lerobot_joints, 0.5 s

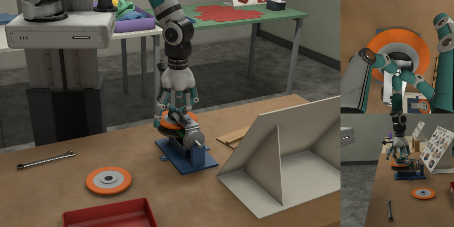R joints -58 41 106 1 32 -9, 333 438 115, 0 0 -100, 41 91 0, 9, tips 0 -13 132, 89 -29 145, 7 11 132, -7 10 132, -90 -29 145. Torso joints 861. Camera 1439 381 664, -89 3 -45, 3 100 1
{"j1.pos": -57.8, "j2.pos": 41.4, "j3.pos": 106.1, "j4.pos": 0.7, "j5.pos": 32.3, "j6.pos": -8.7, "grip.pos": 6, "thumb_x.pos": 0.0, "thumb_y.pos": -12.6, "thumb_z.pos": 132.3, "index_x.pos": 88.9, "index_y.pos": -28.7, "index_z.pos": 145.2, "middle_x.pos": 7.5, "middle_y.pos": 10.5, "middle_z.pos": 132.1, "ring_x.pos": -7.2, "ring_y.pos": 9.6, "ring_z.pos": 132.0, "little_x.pos": -90.2, "little_y.pos": -29.1, "little_z.pos": 144.8, "t1.pos": 861.2}

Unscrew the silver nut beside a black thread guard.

{"j1.pos": -57.8, "j2.pos": 41.3, "j3.pos": 106.1, "j4.pos": 0.7, "j5.pos": 32.5, "j6.pos": -15.4, "grip.pos": 0, "thumb_x.pos": 0.0, "thumb_y.pos": -8.7, "thumb_z.pos": 129.6, "index_x.pos": 88.8, "index_y.pos": -28.9, "index_z.pos": 145.0, "middle_x.pos": 4.6, "middle_y.pos": 6.7, "middle_z.pos": 129.2, "ring_x.pos": -5.1, "ring_y.pos": 6.7, "ring_z.pos": 129.9, "little_x.pos": -89.1, "little_y.pos": -29.1, "little_z.pos": 144.9, "t1.pos": 861.1}
